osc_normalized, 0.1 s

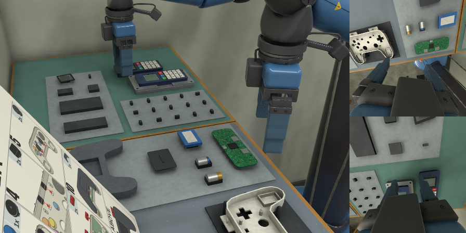R 462 -365 46, 0 0 -100, -31 -95 0, 55. L 495 116 110, 0 0 -100, -71 -71 0, 94. Camera 959 420 448, -56 -65 -51, -76 65 1

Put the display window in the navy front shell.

[0.074, -0.065, -0.002, 0.002, 0.002, 0.019, -0.11, 0.000, 0.000, 0.000, 0.000, 0.000, 0.000, -1.00]
